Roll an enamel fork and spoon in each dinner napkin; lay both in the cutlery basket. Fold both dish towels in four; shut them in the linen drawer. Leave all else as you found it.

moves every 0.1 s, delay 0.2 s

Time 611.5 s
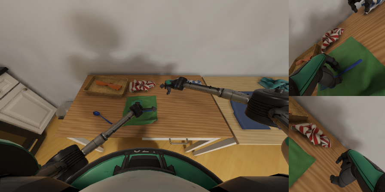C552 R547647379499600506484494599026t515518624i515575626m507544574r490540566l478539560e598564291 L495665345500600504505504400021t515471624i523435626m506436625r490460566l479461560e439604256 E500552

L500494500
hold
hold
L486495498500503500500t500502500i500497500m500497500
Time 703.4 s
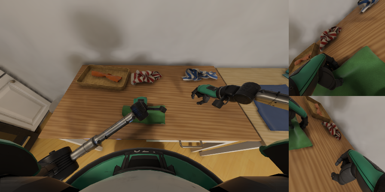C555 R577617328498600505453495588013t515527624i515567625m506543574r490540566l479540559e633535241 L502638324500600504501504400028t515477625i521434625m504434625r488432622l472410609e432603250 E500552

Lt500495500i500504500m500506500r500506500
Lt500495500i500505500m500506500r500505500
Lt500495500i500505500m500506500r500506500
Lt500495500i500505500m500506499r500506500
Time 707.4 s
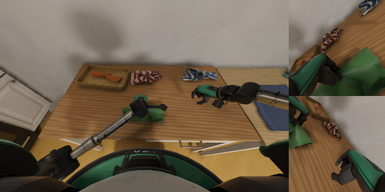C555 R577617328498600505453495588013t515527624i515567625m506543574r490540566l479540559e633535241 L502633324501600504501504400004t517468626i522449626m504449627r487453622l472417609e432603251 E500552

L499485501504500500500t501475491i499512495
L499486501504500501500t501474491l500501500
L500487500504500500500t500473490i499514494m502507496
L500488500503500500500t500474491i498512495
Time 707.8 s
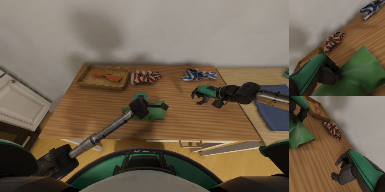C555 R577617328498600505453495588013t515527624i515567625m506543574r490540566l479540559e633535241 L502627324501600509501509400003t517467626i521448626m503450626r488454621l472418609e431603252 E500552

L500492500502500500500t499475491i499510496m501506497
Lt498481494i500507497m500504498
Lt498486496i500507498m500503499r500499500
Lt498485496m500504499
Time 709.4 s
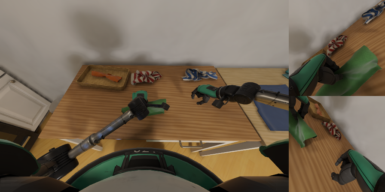C555 R577617328498600505453495588013t515527624i515567625m506543574r490540566l479540559e633535241 L502623325500599514501514401002t518466626i522449626m503451626r487454621l472419609e431602252 E500552

hold
hold
hold
hold
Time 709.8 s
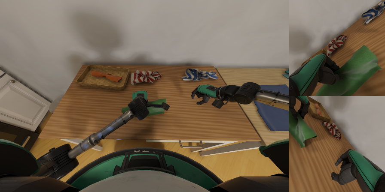C555 R577617328498600505453495588013t515527624i515567625m506543574r490540566l479540559e633535241 L502623325500599514501514401001t518466626i522449626m503451626r487453621l472419609e431602252 E500552

hold
hold
hold
hold
hold
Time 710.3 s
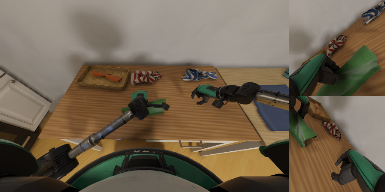C555 R577617328498600505453495588013t515527624i515567625m506543574r490540566l479540559e633535241 L502623325500599514501514401001t518466626i522449626m503451626r487453621l472419609e431602252 E500552

hold
hold
hold
hold
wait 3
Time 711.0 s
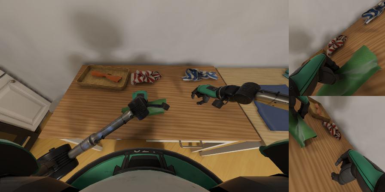C555 R577617328498600505453495588013t515527624i515567625m506543574r490540566l479540559e633535241 L502623325500599514501514401001t518466626i522448626m503451626r487453621l472419609e431602252 E500552

hold
hold
hold
hold
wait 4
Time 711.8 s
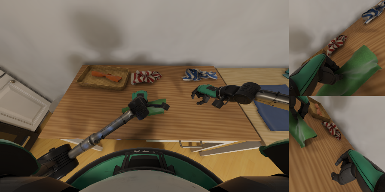C555 R577617328498600505453495588013t515527624i515567625m506543574r490540566l479540559e633535241 L502623325500599514501514401001t518466626i522448626m503451626r487453621l472419609e431602252 E500552

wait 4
L495493504500501500500
L491487507501502500500
L489483510501503500500
L489484509501503500500
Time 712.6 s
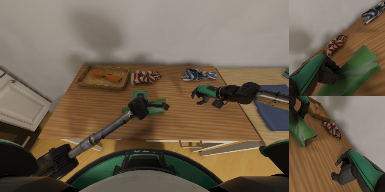C555 R576617328498600505453495588013t515527624i515567625m506543574r490540566l479540559e633535241 L501622325500599514500514401001t518466626i522448626m503451626r487453621l472419609e431602252 E500552

L489484510501502500500
L489485509502502500500
L487486510502502500500
L485489510501503500500e486493506
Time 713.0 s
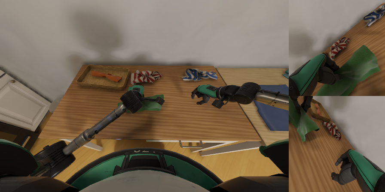C555 R577617328498600505453495588013t515527624i515567625m506543574r490540566l479540559e633535241 L497615329501599515497515401001t518466626i522448626m503451626r487453621l472419609e427601254 E500552

L483490512501503500500
L482492514502503500500
L480495515502502500500
L478497516502502500500
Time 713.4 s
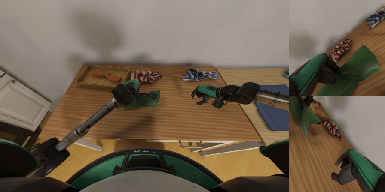C555 R577617328498600505453495588013t515527624i515567625m506543574r490540566l479540559e633535241 L491611334502598517493517402001t518466626i522448626m503451626r487453621l472419609e422598256 E500552

L477498517502503499500
L475498518502503499500
L475499518502503500500
L475499517502503500500
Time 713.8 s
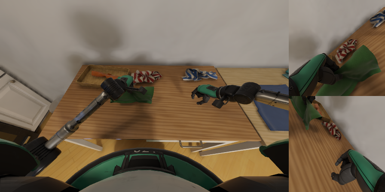C555 R576617328498600505453495588013t515527624i515567625m506543574r490540566l479540559e633535241 L482609340503598520489520403001t518466626i522448626m503451626r487453621l472419609e415595256 E500552

L475499517502503499500
L475498517502503499500
L475498517502502500500
L476497517502502500500
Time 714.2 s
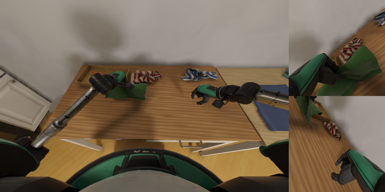C555 R577617328498600505453495588013t515527624i515567625m506543574r490540566l479540559e633535241 L472609347504597522485523404001t518466626i522448626m503451626r487453621l472419609e408591255 E500552

L476498517502503500500
L476498517502503500500
L476499517501503500500
L475498518502503499500
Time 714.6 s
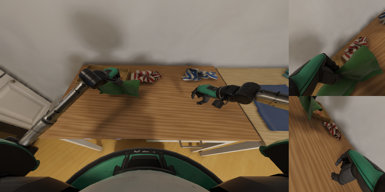C555 R577617328498600505453495588013t515527624i515567625m506543574r490540566l479540559e633535241 L462608355505597525482525405001t518466626i522448626m503451626r487453621l472419609e403587255 E500552

L475498518502503499500
L475498517502503500500
L475499517502502500500
L475499517502502500500
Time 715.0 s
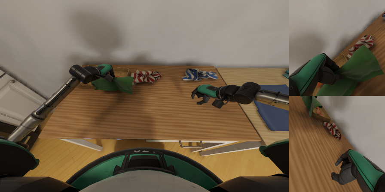C555 R577617328498600505453495588013t515527624i515567625m506543574r490540566l479540559e633535241 L452608362507596527478528407001t518466626i522448626m503451626r487454621l472419609e398582255 E500552

L476498517502503499500
L478498517502503499500
L481500517502502499500
L483501516502502500500
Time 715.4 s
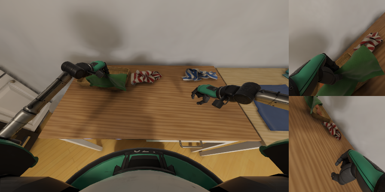C555 R577617328498600505453495588013t515527624i515567625m506543574r490540566l479540559e633535241 L442607369509595529474530408001t518466626i522448626m503451626r487454621l472419609e395578257 E500552

L484501517503502500500
L485501517503502500500
L487501517503502499500
L488502517502502499500
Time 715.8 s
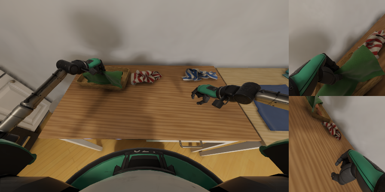C555 R577617328498600505453495588013t515527624i515567625m506543574r490540566l479540559e633535241 L434608376510594531471533410001t518466626i522448626m503451626r487454621l472419609e395576260 E500552

L487502516502502499500
L487501516503502499500
L487502516
L488502515502502499500
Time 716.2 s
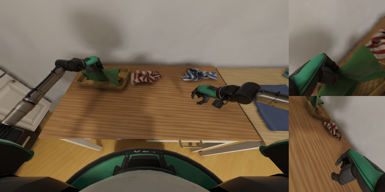C555 R577617328498600505453495588013t515527624i515567625m506543574r490540566l479540559e633535241 L429609383513593534469536412001t518466626i522448626m503451626r487454621l472419609e397575264 E500552

L489502514503502499500
L489504513503502499500
L493507510502501500500
L495508508502500500500
